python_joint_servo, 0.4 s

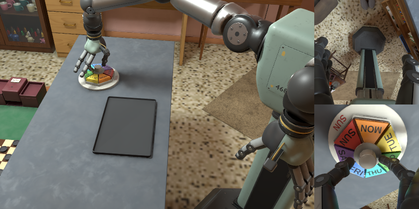R joints 18 100 -47 56 -71 23 54, 242 -817 71, 0 0 -100, 100 1 0, 43, tips 0 -31 145, 23 102 130, 0 30 147, -23 102 129. L joints 133 24 -100 117 -79 39 -86, 406 63 315, 0 0 -100, 0 -100 0, 126, tips 0 76 145, 23 -74 147, 0 -74 147, -23 -74 147. Torso joints 754. Base. Camera 852 140 836, -54 -51 -67, -71 70 4
right.servo_j([0.318, 1.739, -0.813, 0.978, -1.240, 0.395, 0.943])
right.gripper.move(0.043)
right.move_thumb(0.000, -0.031, 0.145)
right.move_index(0.023, 0.102, 0.130)
right.move_middle(0.000, 0.030, 0.147)
right.move_ring(-0.023, 0.102, 0.129)
left.servo_j([2.327, 0.415, -1.738, 2.043, -1.375, 0.680, -1.503])
left.gripper.move(0.126)
left.move_thumb(0.000, 0.076, 0.145)
left.move_index(0.023, -0.074, 0.147)
left.move_middle(0.000, -0.074, 0.147)
left.move_ring(-0.023, -0.074, 0.147)
torso.move(0.754)
base.move(0.000, 0.000, 0.000)

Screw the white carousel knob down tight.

right.servo_j([0.139, 1.798, -0.780, 1.037, -1.109, 0.503, 0.202])
right.move_ring(-0.023, 0.103, 0.129)
